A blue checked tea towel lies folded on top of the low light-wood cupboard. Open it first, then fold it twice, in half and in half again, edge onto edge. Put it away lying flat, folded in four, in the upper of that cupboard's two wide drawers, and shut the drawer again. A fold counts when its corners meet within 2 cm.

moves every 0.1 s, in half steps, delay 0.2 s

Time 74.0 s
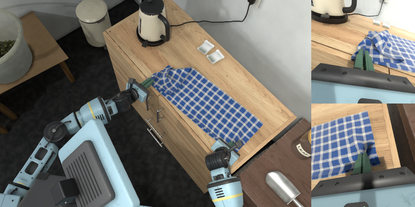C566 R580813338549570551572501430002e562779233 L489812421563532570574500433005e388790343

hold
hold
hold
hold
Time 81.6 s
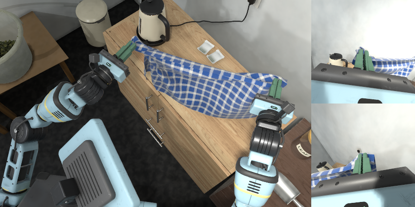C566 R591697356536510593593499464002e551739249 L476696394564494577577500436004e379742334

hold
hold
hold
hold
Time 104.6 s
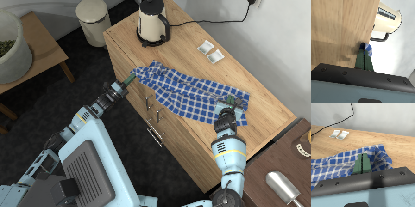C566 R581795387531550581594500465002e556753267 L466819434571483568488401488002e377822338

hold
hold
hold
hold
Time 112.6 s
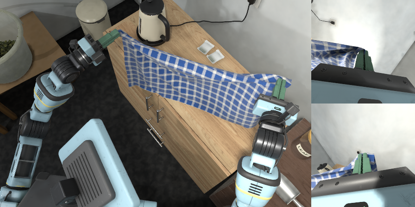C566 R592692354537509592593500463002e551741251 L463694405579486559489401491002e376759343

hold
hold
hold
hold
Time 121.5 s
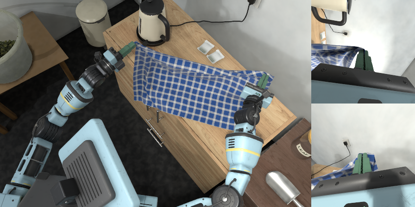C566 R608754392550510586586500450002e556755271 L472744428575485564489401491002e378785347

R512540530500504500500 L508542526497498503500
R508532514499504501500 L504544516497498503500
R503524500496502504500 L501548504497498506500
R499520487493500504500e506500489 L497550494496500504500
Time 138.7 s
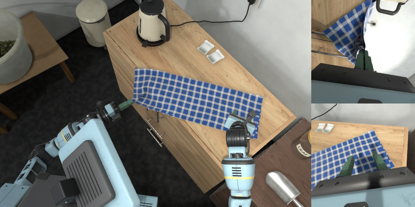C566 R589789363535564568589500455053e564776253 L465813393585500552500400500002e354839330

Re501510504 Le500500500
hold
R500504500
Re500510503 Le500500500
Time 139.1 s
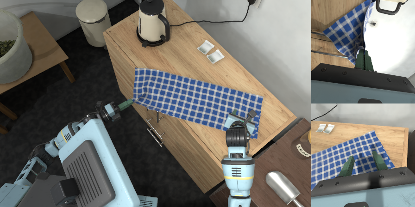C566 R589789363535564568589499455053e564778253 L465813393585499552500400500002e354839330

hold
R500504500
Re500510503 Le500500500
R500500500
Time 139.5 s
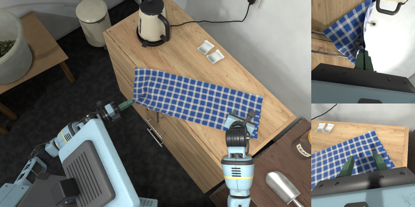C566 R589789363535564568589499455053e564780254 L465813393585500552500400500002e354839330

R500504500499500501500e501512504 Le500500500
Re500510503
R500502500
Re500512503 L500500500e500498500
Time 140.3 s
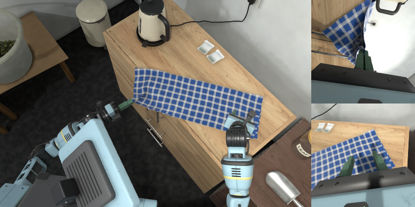C566 R589789363535565568589499455053e564783256 L465813393585499552500400500002e354839330

hold
hold
hold
hold
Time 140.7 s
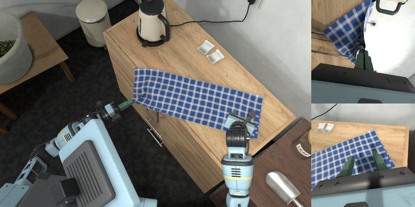C566 R589789363535564568589499455053e564785256 L465813393585499552500400500002e354839330

R484500515500498500503
R465500536499496501507
R446500556499494501500e493498551
R433498569499492501504e490488559
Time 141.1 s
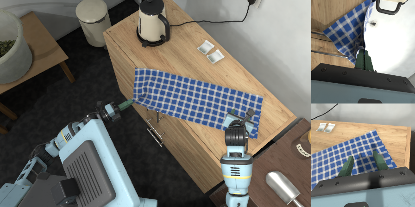C566 R587789366534565568590499456060e564785257 L465813393585499552500400500002e354839330

R425500575499490501500e485480569
R424504577499490501500e482474569
R424508577499492501500e478480567
R425510575499492501500e472496573
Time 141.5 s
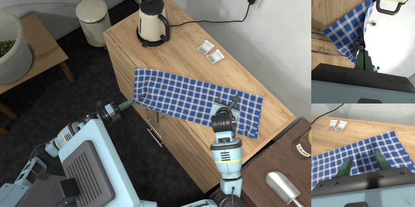C566 R574789379530566569592500461064e562783270 L465813393585500552500400500002e354839330

R425518575500492500500
R428526573500494500500
R433528566500494500500e468492557
R442522558501494499500
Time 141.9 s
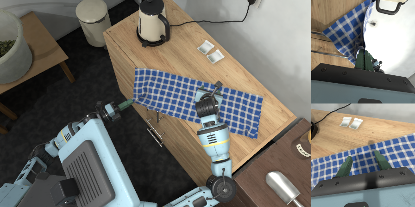C566 R558791396525567570594501467064e556780286 L465813393585499552500400500002e354838330

R458514540501496499500
R475510523500498500500
R490506510
R497502503
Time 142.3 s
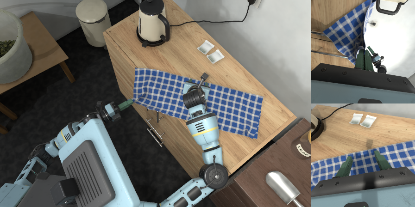C566 R545797409522567571595500470064e550779297 L465813393585499552500400500002e354839330

hold
hold
hold
R500500500
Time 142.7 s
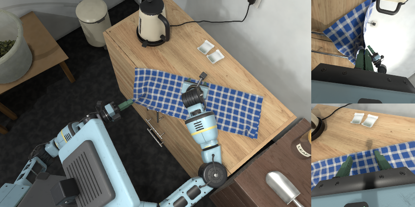C566 R544797410522567571596500470064e549779298 L465813393585499552500400500002e354839330

hold
hold
hold
hold
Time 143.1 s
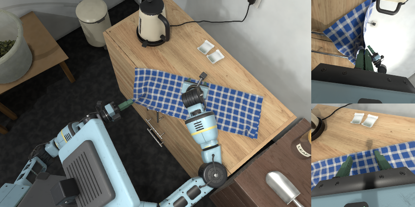C566 R544797410522567571596500470064e549779298 L465813393585500552500400500002e354839330

hold
hold
hold
hold
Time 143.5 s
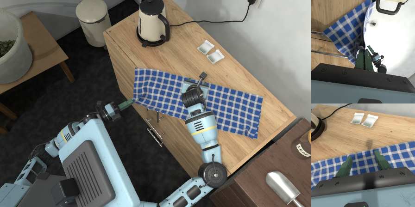C566 R544797410522567571596500470064e549779298 L465813393585500552500400500002e354839330

hold
hold
hold
hold
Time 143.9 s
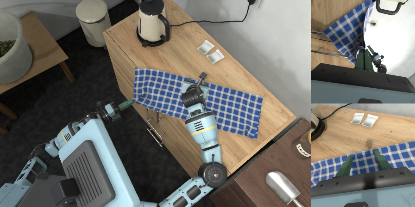C566 R544797410522567571596500470064e549779298 L465813393585500552500400500002e354839330

hold
hold
hold
hold
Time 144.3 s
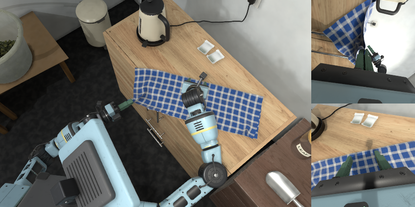C566 R544797410522567571596500470064e549779298 L465813393585500552500400500002e354839330

hold
hold
hold
hold
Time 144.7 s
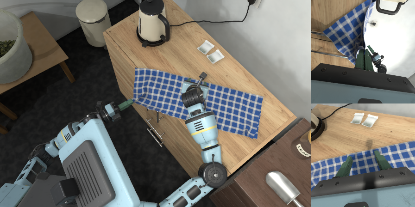C566 R544797410522567571596500470064e549779298 L465813393585499552500400500002e354839330

hold
hold
hold
hold
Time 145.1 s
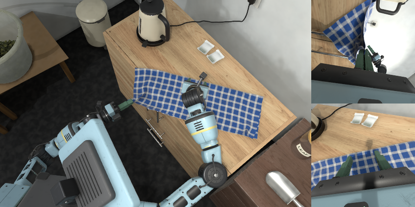C566 R544797410522567571596500470064e549779298 L465813393585500552500400500002e354839330

hold
R503522509491498503500 L501522504503498497500
R505542517484498504500 L503544509506496492500
R505550520484498504500 L505554511506494489500
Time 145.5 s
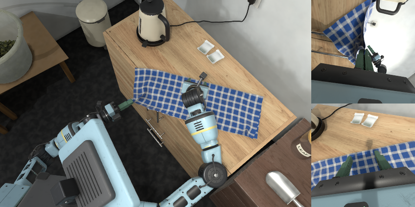C566 R544797410522567571596500471064e549779298 L465813393585499552499400499002e354839330

R502544514487500504500 L504550513505494490500
R501534507491500503500 L505542511504494493500
R501526504496500501500 L507538513504496496500
R501520501 L509532513504496496500
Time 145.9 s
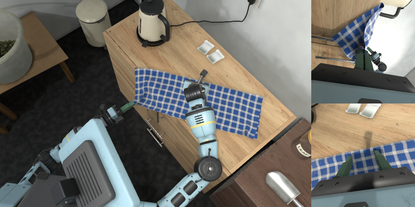C566 R545808413519575563596500471064e545780303 L466824395583491555492400495002e357845324

R500518500499500501500e500496503 L508526512503496494500
L504514507
hold
hold
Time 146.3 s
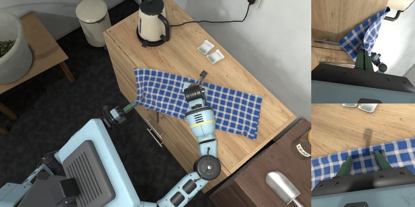C566 R546812414518576562596500471064e544781304 L467830398581487557489401492002e362848321

R500500500
hold
R500502500
R500504500
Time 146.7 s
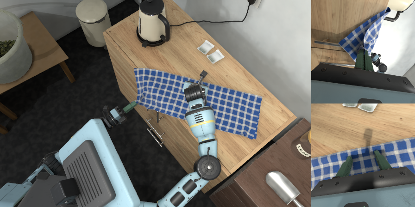C566 R546812414518576562596501471064e544780304 L467831398581486557489401492002e362848321

R500508500
R500508500
R500510500499500499493
hold
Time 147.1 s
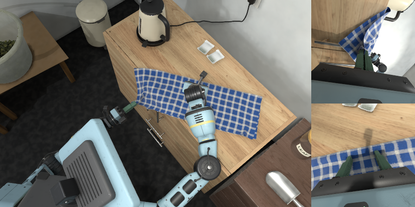C566 R546812414518576562596501471064e544781304 L467831398581486557489401492002e362848321

hold
R501512501
R501512501499500501493
R500510500
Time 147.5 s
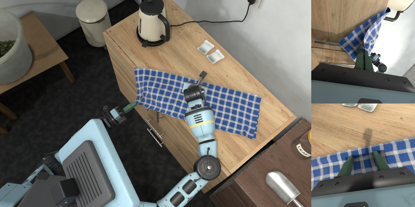C566 R545813414518576562596500472057e544781304 L467831398581486557489401492002e362848321

hold
R501512499
R501512499497500500493
hold
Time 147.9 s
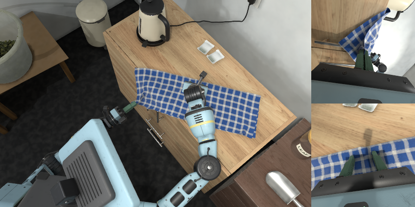C566 R545812414518576562596500472051e544781304 L467831398581486557489401492002e362848321

R501510501
hold
R500512500499500501493
hold
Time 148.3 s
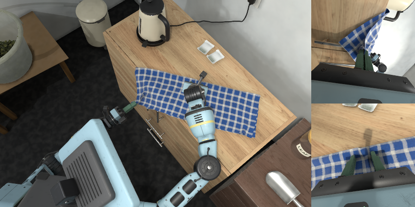C566 R545812414518576562596500472044e544781304 L467831398581486557489401492002e362848321

hold
R500510500
R500510500497500500493
R501512501
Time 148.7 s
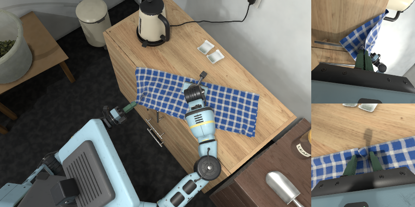C566 R545812414518576563596501472037e544781304 L467831398581486557489401492002e362848321

hold
hold
R501510501497500500493
hold
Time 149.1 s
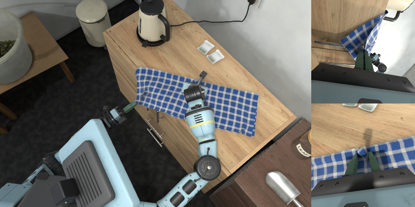C566 R545813414518576562596500472031e544781304 L467831398581486557489401492002e362848321

R500512500
hold
R501512499500500500493
hold
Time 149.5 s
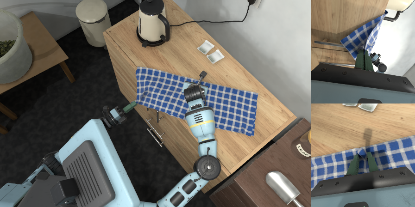C566 R545813414518576562596500472024e544780304 L467831398581486557489401492002e362848321

R501512501
hold
R501512501497500500493
hold
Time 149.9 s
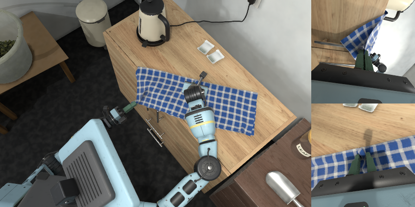C566 R545813414518576563596500472018e544781304 L467831398581486557489401492002e362848321

R500512500
hold
R500510500497500500494
R499510501497500500494
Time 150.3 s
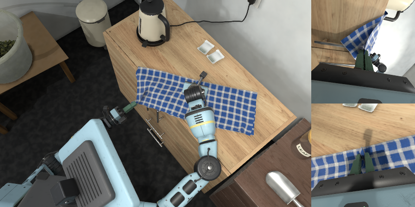C566 R546813414518576563596500472012e544781304 L467831398581486557489401492002e362848321

R499512501
hold
hold
hold
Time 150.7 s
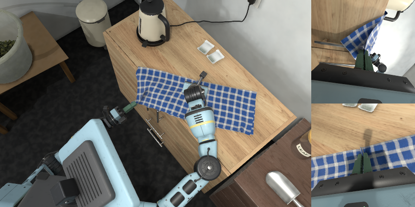C566 R546813414518576563596500472004e544780304 L467831398581486557489401492002e362848321

hold
hold
hold
hold
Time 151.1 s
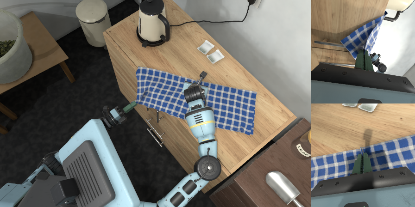C566 R546813414518576563596500472004e544780304 L467831398581486557489401492002e362848321

hold
hold
hold
hold
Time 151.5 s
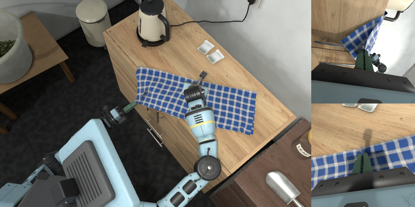C566 R546813414518576563596500472004e544780304 L467831398581486557489401492002e362848321

hold
hold
hold
hold
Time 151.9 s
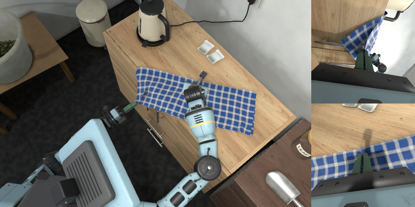C566 R546813414518576563596500472004e544780304 L467831398581486557489401492002e362848321

hold
hold
hold
hold
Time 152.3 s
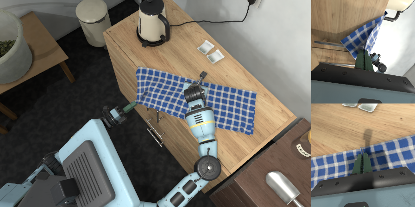C566 R546813414518576563596500472004e544780304 L467831398581486557489401492002e362848321

hold
hold
hold
hold
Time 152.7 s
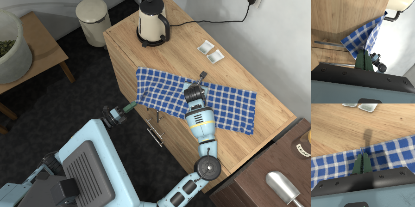C566 R546813414518576563596500472004e544780304 L467831398581486557489401492002e362848321

hold
hold
hold
hold
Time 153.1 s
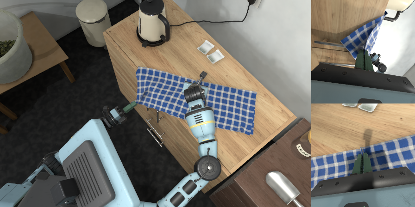C566 R546813414518576563596500472004e544780304 L467831398581486557489401492002e362848321

hold
hold
hold
hold
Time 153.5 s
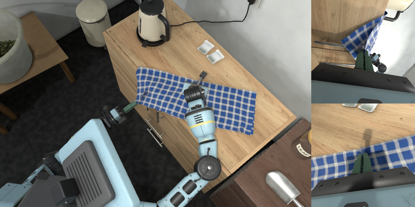C566 R546813414518576563596500472004e544780304 L467831398581486557489401492002e362848321

hold
hold
hold
hold
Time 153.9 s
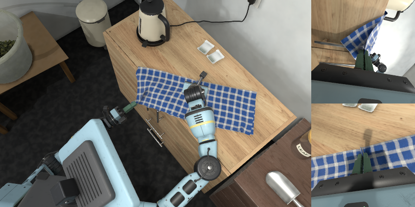C566 R546813414518576563596500472004e544780304 L467831398581486557489401492002e362848321

hold
hold
hold
hold
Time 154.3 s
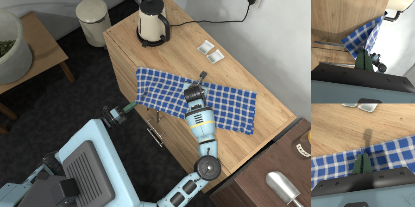C566 R546813414518576563596500472004e544780304 L467831398581486557489401492002e362848321

hold
hold
hold
hold
